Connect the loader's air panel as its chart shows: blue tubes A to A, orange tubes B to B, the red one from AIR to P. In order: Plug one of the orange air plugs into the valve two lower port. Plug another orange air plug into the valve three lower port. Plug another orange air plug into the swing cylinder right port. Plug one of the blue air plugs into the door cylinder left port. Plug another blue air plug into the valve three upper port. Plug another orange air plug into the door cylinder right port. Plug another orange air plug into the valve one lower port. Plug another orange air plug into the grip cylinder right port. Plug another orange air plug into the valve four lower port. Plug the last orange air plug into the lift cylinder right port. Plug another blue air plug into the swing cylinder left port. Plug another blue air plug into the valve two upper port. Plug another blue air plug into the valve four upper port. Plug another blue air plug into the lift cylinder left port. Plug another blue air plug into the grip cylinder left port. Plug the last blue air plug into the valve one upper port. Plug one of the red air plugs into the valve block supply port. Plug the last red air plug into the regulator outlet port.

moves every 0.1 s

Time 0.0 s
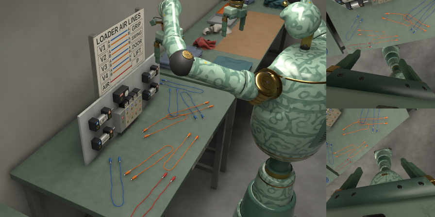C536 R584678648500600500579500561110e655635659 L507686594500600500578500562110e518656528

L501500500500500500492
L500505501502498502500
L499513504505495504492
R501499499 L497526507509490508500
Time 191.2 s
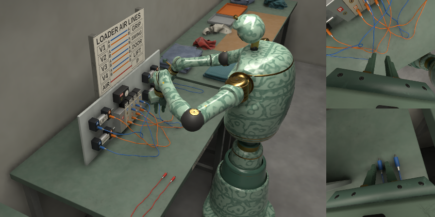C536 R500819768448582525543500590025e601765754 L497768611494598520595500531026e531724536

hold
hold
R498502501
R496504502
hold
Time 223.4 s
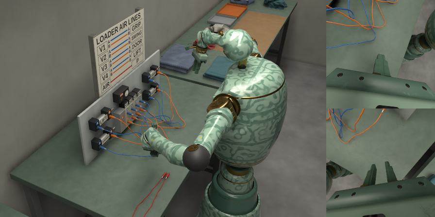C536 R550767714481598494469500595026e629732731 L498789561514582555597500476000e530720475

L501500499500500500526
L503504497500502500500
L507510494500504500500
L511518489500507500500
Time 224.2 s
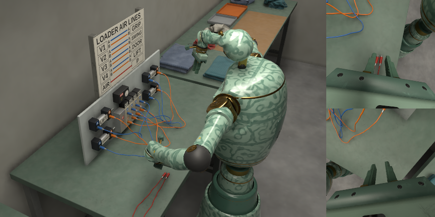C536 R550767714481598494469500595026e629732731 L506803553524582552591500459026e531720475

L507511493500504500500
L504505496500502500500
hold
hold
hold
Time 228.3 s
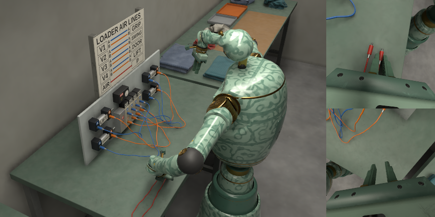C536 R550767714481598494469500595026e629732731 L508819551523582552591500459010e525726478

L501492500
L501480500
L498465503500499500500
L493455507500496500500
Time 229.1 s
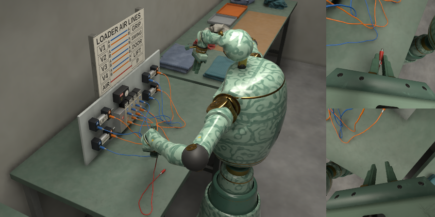C536 R550767714481598494469500595026e629732731 L495789563510582556599500483010e529720476

L464460537501477500500
L463464540500474500500
L464469543500470501500
L465475544500467501500e460515528
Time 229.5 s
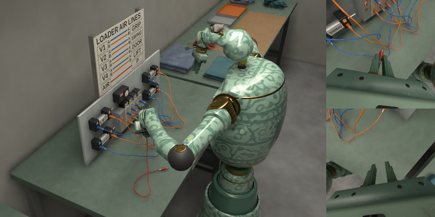C536 R550767714481598494469500595026e629732731 L480775580487582555597500523010e517726482

L468481544500465500500
L472486543500464500500
L479493539500464501500
L486500536500464501500
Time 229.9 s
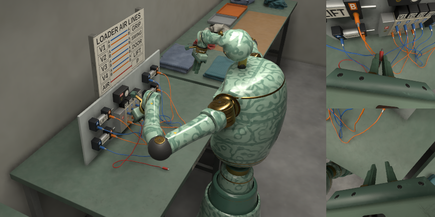C536 R550767714481598494469500595026e629732731 L469770598462582542573500568010e499731501

L490511532500466501500
L490521529500470501500
L482529524500482501500
L474531518
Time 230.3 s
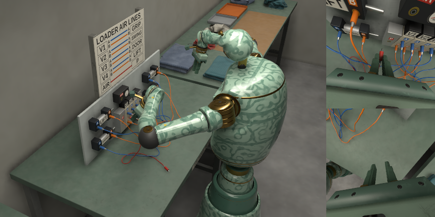C536 R550767714481598494469500595026e629732731 L463779610449582526545500589010e489736522

L476525511500499500500
L483515507
L492508504
L497504501
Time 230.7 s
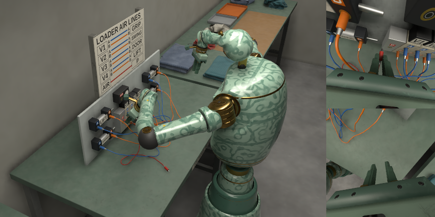C536 R550767714481598494469500595026e629732731 L456784613449582526545500589010e488740527

hold
hold
hold
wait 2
L501505503
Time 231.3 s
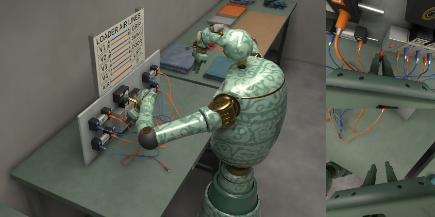C536 R550767714481598494469500595026e629732731 L456785613449582526545500589010e488741527

L502510508
L503514512
L504516513
L504516513
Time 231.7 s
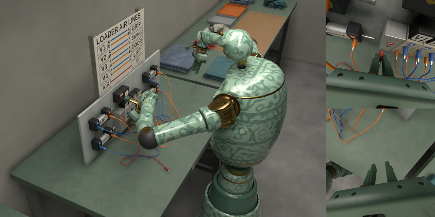C536 R550767714481598494469500595026e629732731 L457790617449582526545500589010e488744531

L503514512
L499509510
L496505507
L495502504
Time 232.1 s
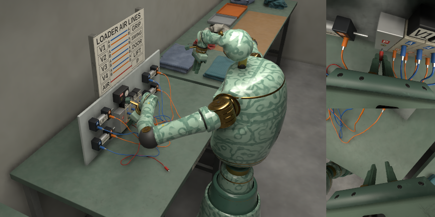C536 R550767714481598494469500595026e629732731 L456795622449582526545500589010e488747536

L494500503
L493499503
L492499504
L491499504
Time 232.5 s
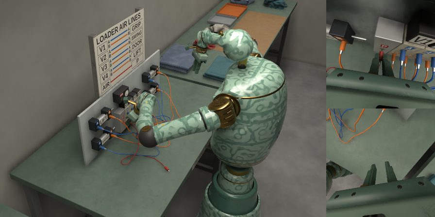C536 R550767714481598494469500595026e629732731 L454795623449582526545500589010e488747537

L489499505
L489500504
L490500504
hold
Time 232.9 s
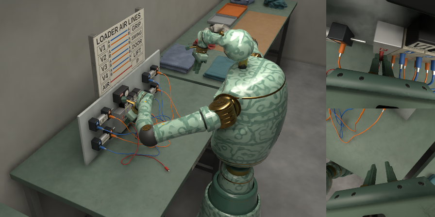C536 R550767714480598494469500595026e629732731 L453795624450583525545500589010e488747539

hold
hold
L498500500
L502500498
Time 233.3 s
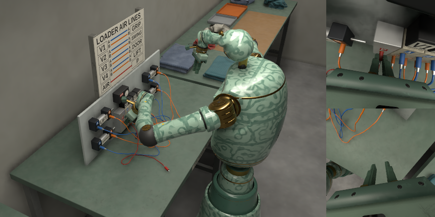C536 R550767714481598494469500595026e629732731 L453795624449582526545500589010e488747539

hold
hold
L502500499
hold
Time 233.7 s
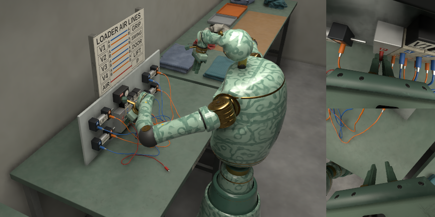C536 R550767714481598494469500595026e629732731 L453795624448582526545500589010e488747538

L502500499500500500512
hold
hold
L501499499
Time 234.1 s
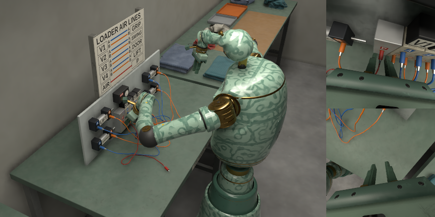C536 R550767714481598494469500595026e629732731 L453795624448582526545500589022e488747538

L501498499
L506493497e498493497
L513485494
L520473490
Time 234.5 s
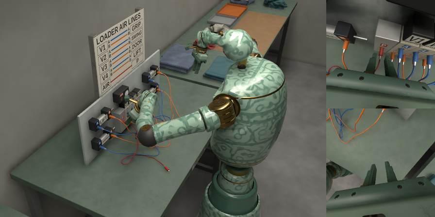C536 R550767714481598494469500595026e629732731 L457791622448581526545500589022e487745536

L525463487499501499500
L526457485498506498500
L524459483497513496504
L522472482495522494500
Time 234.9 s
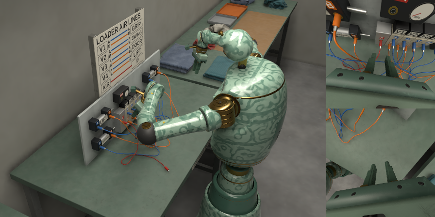C536 R550767714481598494469500595026e629732731 L467774615455584530557501582026e487736528

L521488481494529492500
L520497480492532491500
L520500480491533492500
L520500480491533494500
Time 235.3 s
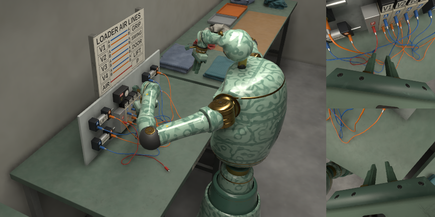C536 R550767714481598494469500595026e629732731 L476773607480592535588501548026e490733518

L520500480490533495500
L519501480490533496500
L519501481491534498500
L518502481494534499500
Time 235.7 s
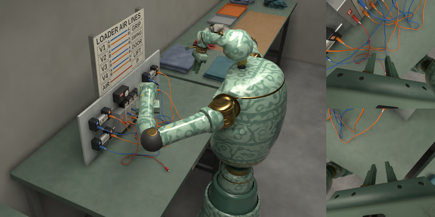C536 R550767714481598494469500595026e629732731 L484773599499596527600501501026e492732513

L517503481496534500500
L515504481498534500500
L514505481499535500500
L514505482499535499500
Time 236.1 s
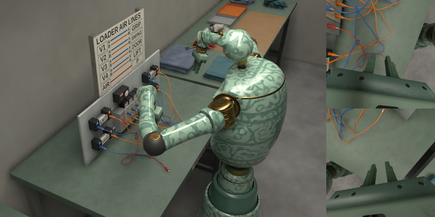C536 R550767714481598494469500595026e629732731 L490775591511597521588500452026e494733509

L515505482499534499500
L514505483500534500500
L514505482500534500500
L514505482500534500500
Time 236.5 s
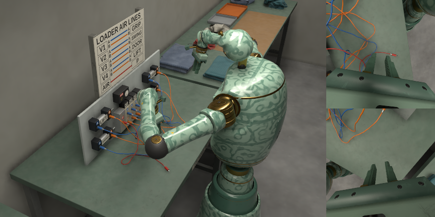C536 R550767714481598494469500595026e629732731 L496778583521597513553500415026e496734506

L514505482500534499500
L512505483501534498500
L511506483501534497500
L509508484500533494500
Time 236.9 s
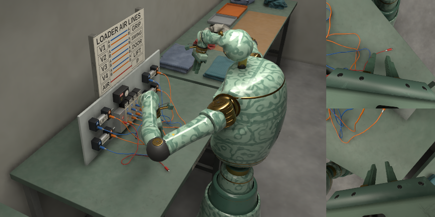C536 R550767714481598494469500595026e629732731 L501780576528596502506500400026e497736504

L508508485499533492500
L507508486498533490500
L506509486497532490500
L505509487496532490500
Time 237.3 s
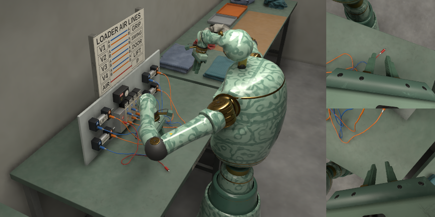C536 R550767714481598494469500595026e629732731 L503784569538591482458499409026e496738508

L506509487495532491500e490495516
L506512487494532492500e488488519
L505518487493531492500e488490520
L504530490494523494500e491500519
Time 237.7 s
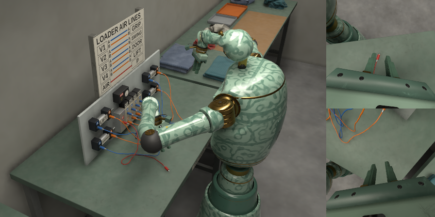C536 R550767714481598494469500595026e629732731 L506791564535583457422500437026e491735516

L503538494496515497500e496512515
L502534497e500517508
L501524499500502500500
L500512500
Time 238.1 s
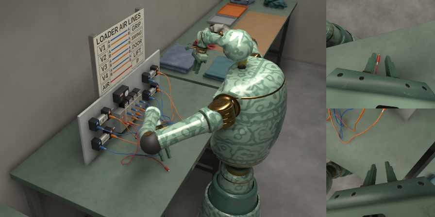C536 R550767714481598494469500595026e629732731 L506804563532581451416500445026e490741520

hold
hold
hold
L500506500
L500513501
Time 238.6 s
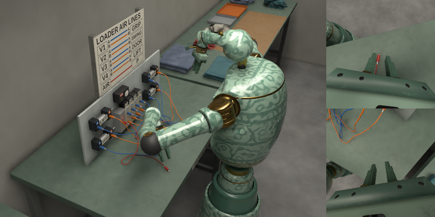C536 R550767714481598494469500595026e629732731 L506805563532582452417500445026e491742520

L500520502501499501500
L499525502
L499524501
L500520501
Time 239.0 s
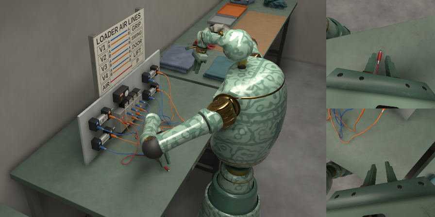C536 R550767714481598494469500595026e629732731 L506815564532582452417500444026e492749521

L501513501
L501508500
L500504500
hold
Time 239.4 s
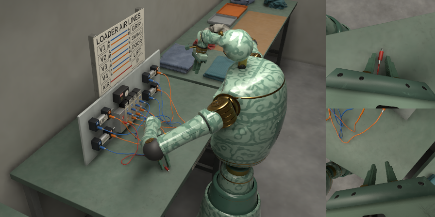C536 R550767714480598494469500595026e629732731 L506819564532582452417500444026e493751522

L500502500501500500492
hold
hold
L501502500500500500492
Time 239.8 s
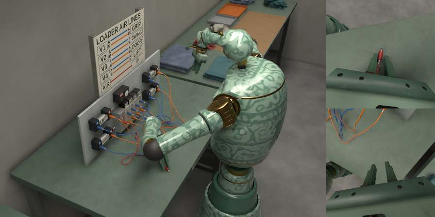C536 R550767714481598494469500595026e629732731 L506819564532582453417500444019e493751522

hold
L501502500501500500495
hold
L501502500500500500496
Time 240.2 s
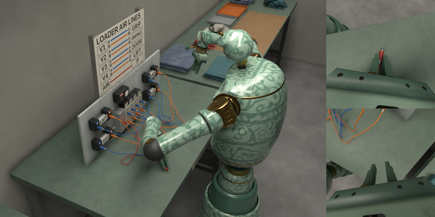C536 R550767714481598494469500595026e629732731 L506819564531582453417500444011e493751522

hold
hold
hold
hold
L501492500
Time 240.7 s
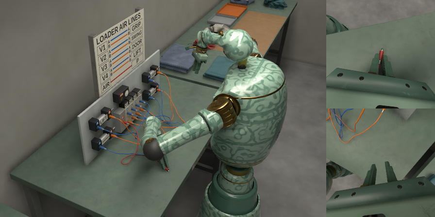C536 R550767714481598494469500595026e629732731 L506818564532582452417499444011e493751522

L501481500
L500465499
L500453499500499500500
L500444500500497500500
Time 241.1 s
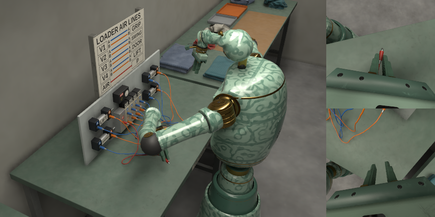C536 R550767714481598494469500595026e629732731 L506802564531583454418500443011e491742520

L499442501501494500500
L498450504503483502500
L497461507505473505500
L496472509506468507500
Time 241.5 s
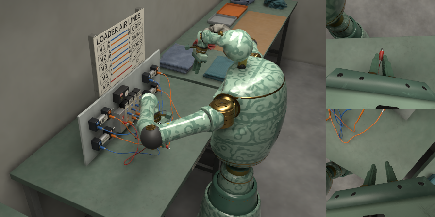C536 R550767714481598494469500595026e629732731 L505783566537587469437500422011e491728513

L495479509506467509500
L495482510505468509500
L495483510504468510500
L495484510503468510500
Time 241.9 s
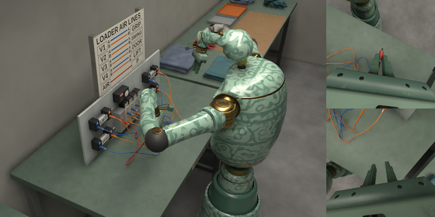C536 R550767714481598494469500595026e629732731 L502776571533594493480500402011e496724504

L494484511502467509500
L493484512500467507500
L491484513499466505500
L489486514499466503500
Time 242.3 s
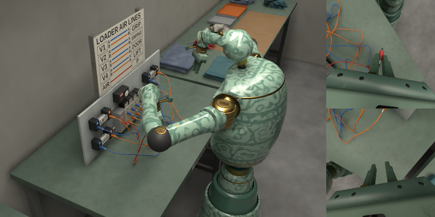C536 R550767714481598494469500595026e629732731 L499769576523597508530500405011e498721501

L488487514500466501500
L487487514500466500500
L487487514500466500500
L487487514500466500500
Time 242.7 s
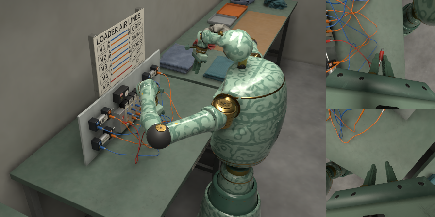C536 R550767714481598494469500595026e629732731 L493763582517597518573500431011e498718502

L487487514500466501500
L487487514500466500500
L487487515501466500500
L486487515502466500500
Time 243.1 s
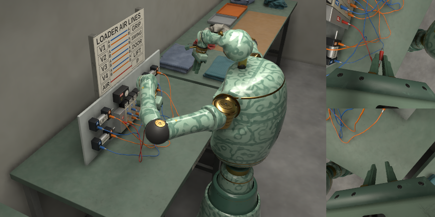C536 R550767714481598494469500595026e629732731 L488758589506597524597500475011e497715505

L486487515502466500500
L484488515505466500500
L483490515507467501500
L482491515509467502500
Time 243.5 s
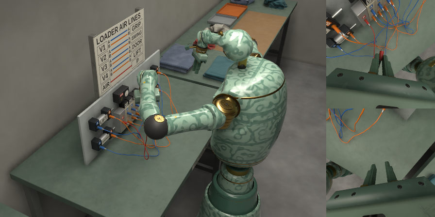C536 R550767714481598494469500595026e629732731 L480753595492595531597500525011e495711507

L481491516510467503500e499492504
L481491517510468505500
L482492517509468507500
L481492517509468508500
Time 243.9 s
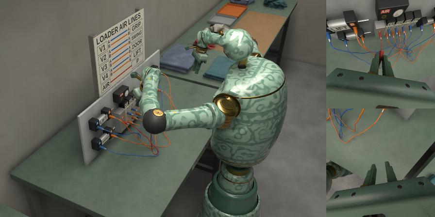C536 R550767714481598494469500595026e629732731 L472750603468588535574500567011e494708511

L478492517508469508500
L472494519506473507500
L468497521504479506500
L472499516502488504500
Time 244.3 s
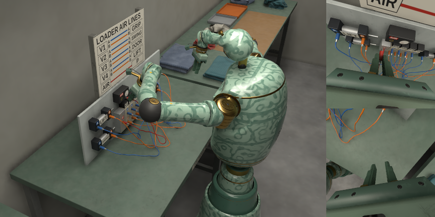C536 R550767714481598494469500595026e629732731 L460748611450582527546499589011e490703523

L481500510
L490500504
L496500501
hold
